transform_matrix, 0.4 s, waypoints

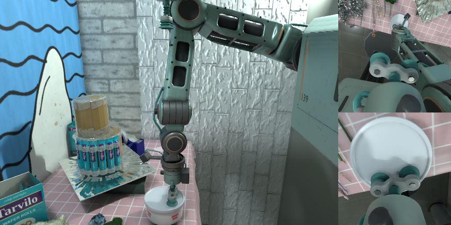R 442 -110 65, 0 0 -100, 0 -100 0, 0. L 453 -83 540, 0 0 -100, 0 -100 0, 40. Camera 390 513 514, 9 -95 -28, -100 -10 0
right matrix: 1.000 -0.001 0.000 0.442 -0.001 -1.000 0.002 -0.110 0.000 -0.002 -1.000 0.065; gripper: 0.000
left matrix: 1.000 0.000 -0.003 0.453 0.000 -1.000 0.001 -0.083 -0.003 -0.001 -1.000 0.540; gripper: 0.040

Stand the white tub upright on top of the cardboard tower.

right matrix: 1.000 -0.001 0.001 0.440 -0.001 -1.000 0.001 -0.109 0.001 -0.001 -1.000 0.088
left matrix: 1.000 -0.001 0.000 0.451 -0.001 -1.000 0.000 -0.083 0.000 0.000 -1.000 0.541
